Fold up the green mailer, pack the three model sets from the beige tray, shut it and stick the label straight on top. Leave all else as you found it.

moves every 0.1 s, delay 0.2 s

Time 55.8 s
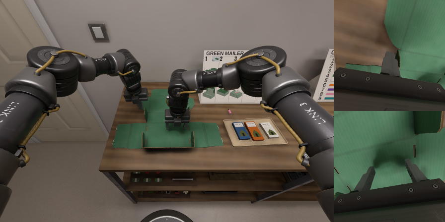C549 R510652350500600504600500501075e560553329 L463646383506599508600494501000e427553330 E500549

R500515488 L509504508502500503500
R500513495 L512505505
R501511500 L515506504501500501500
R501513500 L514506504
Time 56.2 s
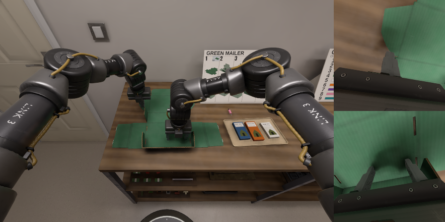C549 R511655339500600504600500501075e563555329 L465647388501599513600499502000e436555330 E500549

L509505503501500501500
R501514500
hold
hold
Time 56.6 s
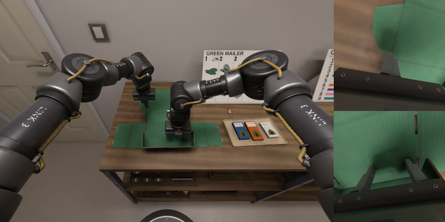C549 R511656340500600504600500501075e562556330 L470649390500599514600500502000e443558330 E500549

hold
hold
L500500495
L499498487501499500500e477487502
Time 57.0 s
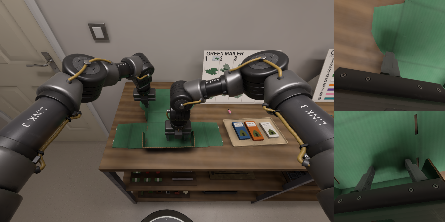C549 R511656340500600504600500501075e562556330 L470649390500599514600500502000e443558330 E500549

L498490482505499500500
L499482481508500500500
L500480478510501500500
L501482474510500500500
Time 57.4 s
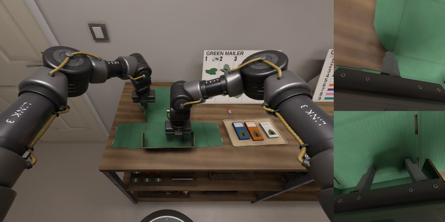C549 R511656340500600503600500501075e562556330 L470646384499598520600500502000e434553330 E500549

L501487471510500500500
L501492469509500500500
L500499468508500500500
L500504470508500500500
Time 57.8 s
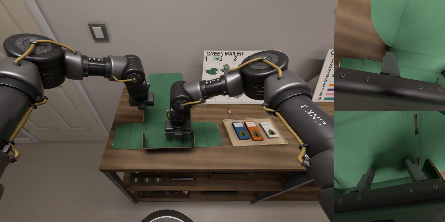C549 R511656339500600503600500502075e562556330 L470637374499593537600500502000e421546329 E500549

L500509474507500501500
L500511478506500501500e507503501
L500513482505500501500
L500513486505500500500
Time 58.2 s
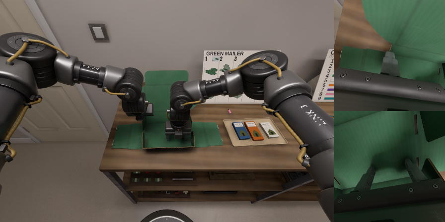C549 R511656340500600504600500502075e562556330 L470637362499587549600500502000e418545329 E500549

L500511493
hold
hold
R501492501500501500461
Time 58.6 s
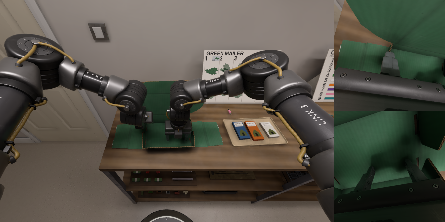C549 R511656340500600504600500502075e562556330 L470639357499583555600499502000e421546330 E500549

R501470501
R500450502 L500506501
R501446501501500500500e507459498
R506452501506500500500e511460496
R514464501513500500500
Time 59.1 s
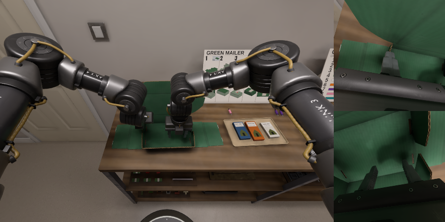C549 R511645339500600504600500501053e564548329 L470638356499584554600500502000e421545329 E500549

R522480500520499500500
R525492501524499500500
R526499501525499500500e496486497
R524502501524500500500e485488499
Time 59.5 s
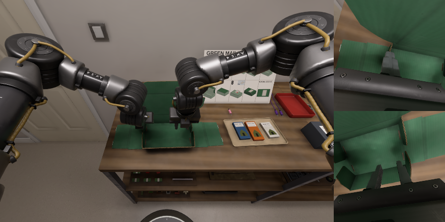C549 R516630339500598521600500502036e570534328 L470639356499584554600499502000e421546329 E500549

R520510502521500500500e479503502
R514521502515499501500
R508531503509499500500
R503535504
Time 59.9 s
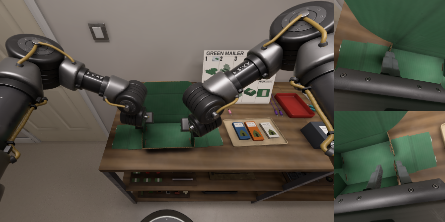C549 R526631339499585552600500502036e567532328 L470639356499584555600499502000e421546329 E500549

R500537504
R500535504
R500528506
R500519510e515522499
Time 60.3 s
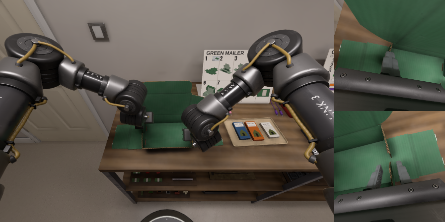C549 R528644340498581559600500503036e564546329 L470638356499584554600499502000e421546329 E500549

R500509514e518512500 L499506502
R500502517e515501500 L499505503
R500500520 L499505504498500501500
R500501519 L500504505
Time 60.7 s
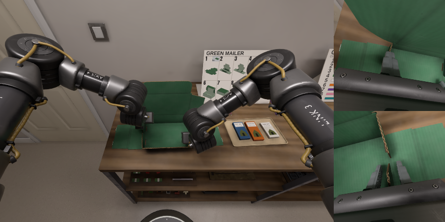C549 R528652344498581559600500503036e569555330 L470639356499584554600499502000e421546329 E500549

R500501513
L500504503499500500500
hold
hold
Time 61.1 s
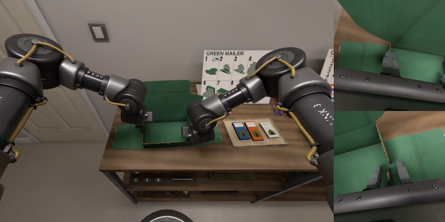C549 R528652350498581558600500503036e573554330 L470639357499585553600500502000e421546329 E500549

R501504503501500500465
hold
hold
R501503502
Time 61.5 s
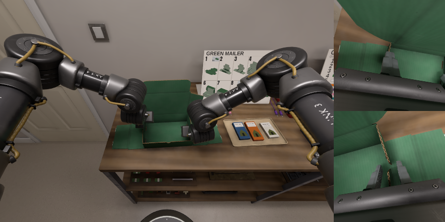C549 R528651350498582558600500503035e574554329 L470639357499585553600500502000e421546329 E500549

hold
hold
hold
hold
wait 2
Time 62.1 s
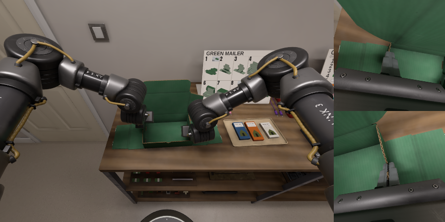C549 R528652350497582558600501503002e574554329 L470639357499585553600500502000e421546329 E500549

R501503502502501499518
hold
hold
hold
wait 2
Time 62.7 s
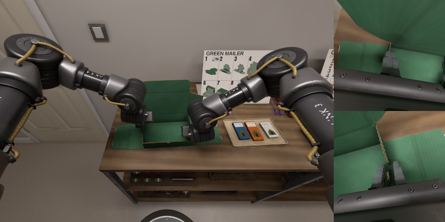C549 R528651350498582558600501503020e574554329 L470639357499585553600500502000e421546329 E500549

R499504503501499499500
R497503503501498499500
R497504504501498500500
R497505506
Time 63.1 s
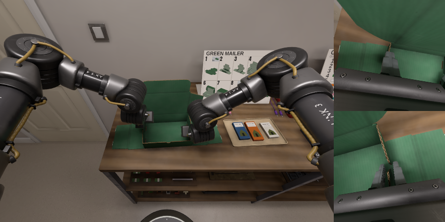C549 R527652350497582558600500504020e574554329 L470639357499585553600500502000e421546329 E500549

R499505507 L499504504
R499505507 L499503505
R499505507 L499502507
R499505507 L499501507
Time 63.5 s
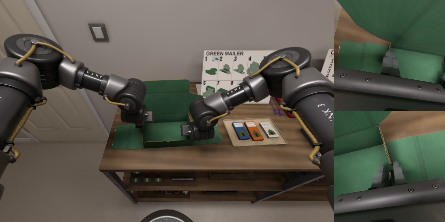C549 R527652351496582557600501506020e575554330 L470639358499585553600500502000e421546329 E500549

R499505506 L499502506
hold
hold
hold
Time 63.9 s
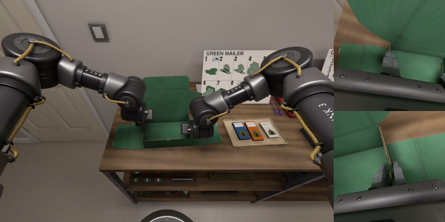C549 R527651353496582556600501506020e576553329 L470638359499585553600500502000e420545329 E500549

R500505503503501499480
hold
hold
R499505502
hold
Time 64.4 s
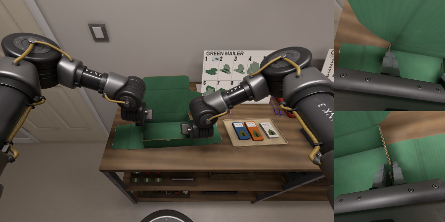C549 R527651353496582557600500506011e575554329 L470638359499585553600500502000e420545329 E500549

hold
hold
hold
L498494497499500501540
L493486492497500501540
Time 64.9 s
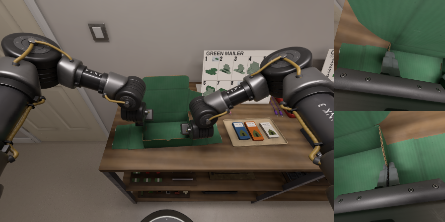C549 R527651353496582557600501506003e575554329 L470638359499585553600500502000e420545329 E500549

L477488489490498503540
L459497488482497506527
L450502490478496507500
L448504490477496507500
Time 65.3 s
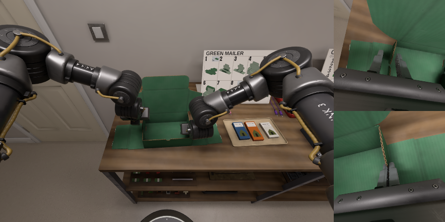C549 R526651353496582557600501506003e575553329 L464634355495589545600504503038e417541328 E500549

L447506490478496506500
L448509491481497506500e476500492
L452517493487498504500e479507493
L455525496493499502500e476514492
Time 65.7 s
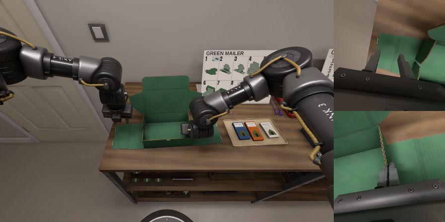C549 R527651352496582557600501506003e575553329 L443635350485598515599514506043e404539324 E500549

L458530497e473517490
L462529498
L476519499
hold
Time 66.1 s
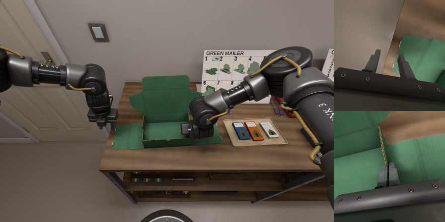C549 R527651352496582557600501506003e575553329 L424645348482598506598517506043e393543321 E500549

L500501501
hold
hold
hold
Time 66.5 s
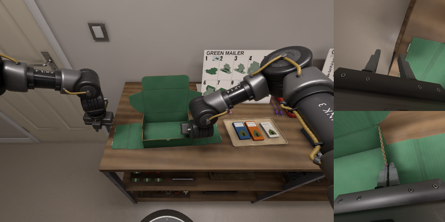C549 R526651353496582557600501506003e575553329 L420648348482598506598517506043e389546319 E500549

hold
L500499501
L500499500
hold
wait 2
